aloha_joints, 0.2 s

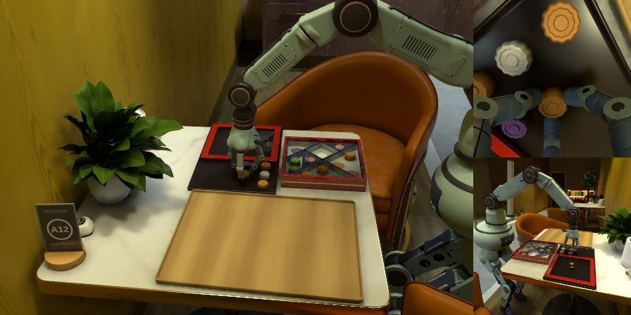R joints -5 48 77 -1 45 -28, 572 54 774, 0 0 -100, 83 56 0, 25, tips 0 -20 147, 18 11 147, -17 10 147. Torso joints 230. Base. Camera 216 1231 1538, 26 -82 -50, -96 -29 -2
[-0.088, 0.835, 1.349, -0.015, 0.787, -0.497, 0.18, 0.000, -0.020, 0.147, 0.018, 0.011, 0.147, -0.017, 0.010, 0.147, 0.230, 0.000, 0.000, 0.000]

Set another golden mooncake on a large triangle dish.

[-0.088, 0.836, 1.349, -0.015, 0.787, -0.497, 0.07, 0.000, -0.015, 0.145, 0.012, 0.007, 0.144, -0.012, 0.007, 0.145, 0.230, 0.000, 0.000, 0.000]
